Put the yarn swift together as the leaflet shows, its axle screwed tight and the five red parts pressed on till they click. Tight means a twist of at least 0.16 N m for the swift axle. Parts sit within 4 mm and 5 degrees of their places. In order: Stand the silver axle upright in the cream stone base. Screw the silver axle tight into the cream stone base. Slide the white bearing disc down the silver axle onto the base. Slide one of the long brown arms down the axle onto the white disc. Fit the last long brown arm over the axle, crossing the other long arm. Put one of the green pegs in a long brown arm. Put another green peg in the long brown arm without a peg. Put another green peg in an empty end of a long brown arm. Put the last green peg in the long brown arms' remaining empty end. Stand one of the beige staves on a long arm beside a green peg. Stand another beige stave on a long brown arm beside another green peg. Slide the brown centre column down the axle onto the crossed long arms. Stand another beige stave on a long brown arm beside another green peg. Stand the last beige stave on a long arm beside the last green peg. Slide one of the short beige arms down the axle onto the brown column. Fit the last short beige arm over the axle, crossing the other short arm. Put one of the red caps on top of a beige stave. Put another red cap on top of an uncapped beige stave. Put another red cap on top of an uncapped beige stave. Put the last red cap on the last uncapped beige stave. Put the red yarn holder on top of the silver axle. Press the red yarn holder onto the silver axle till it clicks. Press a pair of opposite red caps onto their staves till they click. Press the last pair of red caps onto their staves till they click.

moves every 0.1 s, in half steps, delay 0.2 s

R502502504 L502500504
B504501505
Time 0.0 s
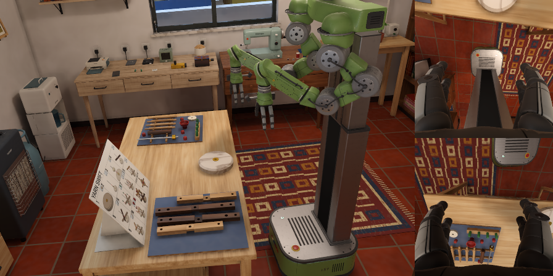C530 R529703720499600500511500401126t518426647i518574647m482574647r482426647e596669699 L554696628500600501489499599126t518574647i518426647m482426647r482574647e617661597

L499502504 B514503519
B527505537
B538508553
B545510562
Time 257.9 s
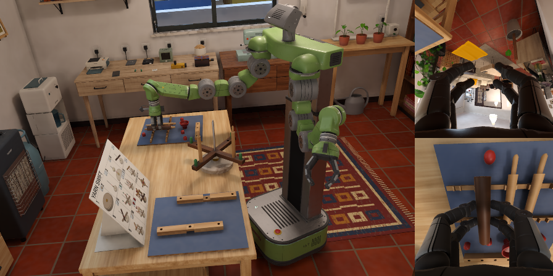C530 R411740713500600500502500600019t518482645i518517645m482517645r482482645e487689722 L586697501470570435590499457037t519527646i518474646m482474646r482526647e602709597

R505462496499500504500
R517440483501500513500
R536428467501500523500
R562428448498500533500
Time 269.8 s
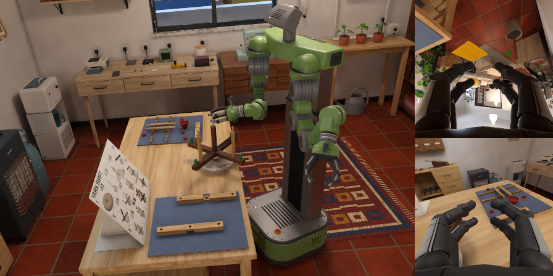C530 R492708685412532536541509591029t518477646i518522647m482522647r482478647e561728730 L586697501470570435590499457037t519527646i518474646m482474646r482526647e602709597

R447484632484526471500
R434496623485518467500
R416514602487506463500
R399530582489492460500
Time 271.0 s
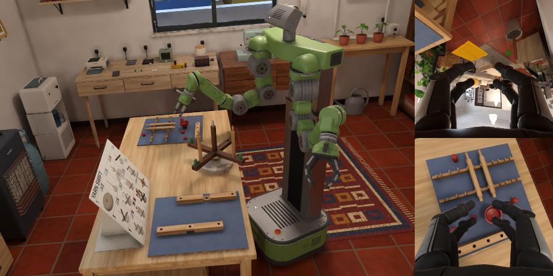C530 R438725723460589521522487597030t518477646i518523647m482523647r482477647e521713722 L586697501470570435590499457037t519527646i518474646m482474646r482526647e602709597

R407516554486482465500
R425510567482490470500
R443512570481496474500
R464528558485500479500
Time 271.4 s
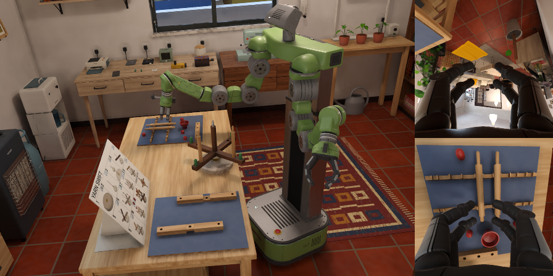C530 R418731730486599509502491600030t518477646i518523647m482523647r482477647e496695729 L586697501470570435590499457037t519527646i518474646m482474646r482526647e602709597

R480544538491502486500
R492550519495502494500
R498542506498500499500
R500524503
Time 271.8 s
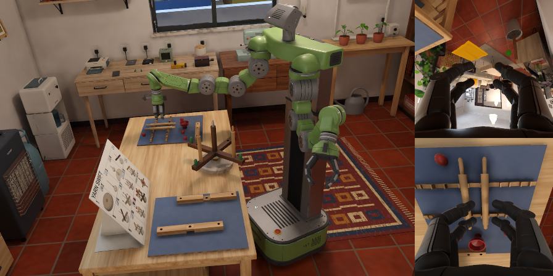C530 R412737740501600500502500600030t518477646i518523647m482523647r482477647e487688735 L586697501470570435590499457037t519527646i518474646m482474646r482526647e602709597

Re502484487
Re502480487 Le501500486
hold
hold
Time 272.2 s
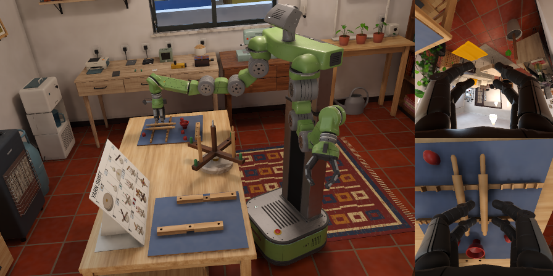C530 R412741740501600500502500600030t518477646i518523647m482523647r482477647e487688735 L586697501470570435590499457037t519527646i518474646m482474646r482526647e602709597

hold
hold
R499502502
hold
R497502500
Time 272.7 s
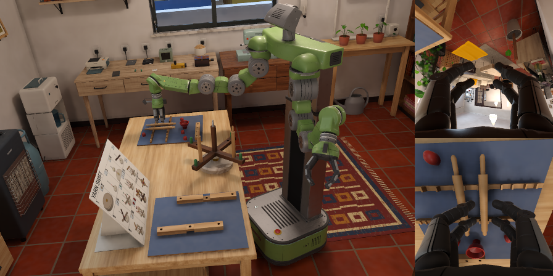C530 R412741740500600500502500600030t518477646i518523647m482523647r482477647e487687735 L586697501470570435590499457037t519527646i518474646m482474646r482526647e602709597

hold
hold
R500504503
hold
R500510503
